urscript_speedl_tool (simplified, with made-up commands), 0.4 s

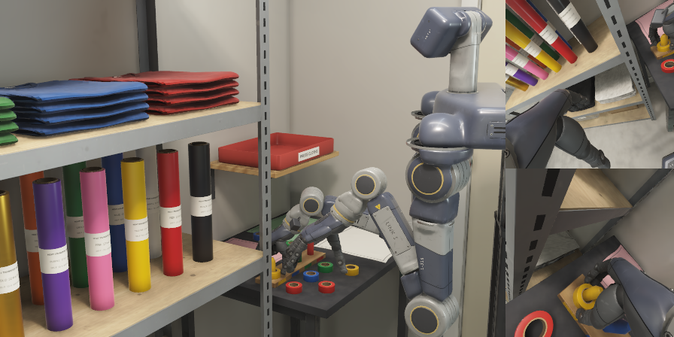R 44 691 1709, 0 100 0, -97 0 26, 47, tips 15 14 124, 24 75 125, 6 76 126, -10 43 56, -22 42 51. L 140 544 1357, 0 100 0, 97 0 -26, 96, tips 15 12 123, 21 -106 124, 4 -106 125, -13 -107 122, -28 -104 102. Base. Camera 1490, 0 22 97, 100 2 0

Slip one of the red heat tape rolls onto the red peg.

right: speedl(in_tool([0.000, 0.000, 0.000, 0.00, 0.00, 0.00]), a=5)
right: rq_move(66)
right: set_thumb([0.000, -0.019, 0.000])
right: set_index([0.000, 0.033, 0.000])
right: set_middle([0.000, 0.030, 0.000])
right: set_ring([0.001, -0.007, 0.018])
right: set_little([0.000, -0.006, 0.013])
left: speedl(in_tool([0.000, 0.000, 0.000, 0.00, 0.00, 0.00]), a=5)
left: rq_move(0)
left: set_thumb([0.000, 0.000, 0.000])
left: set_index([0.000, 0.000, 0.000])
left: set_middle([0.000, 0.000, 0.000])
left: set_ring([0.000, 0.000, 0.000])
left: set_little([0.000, 0.000, 0.000])
set_base([0.000, 0.000, 0.000])
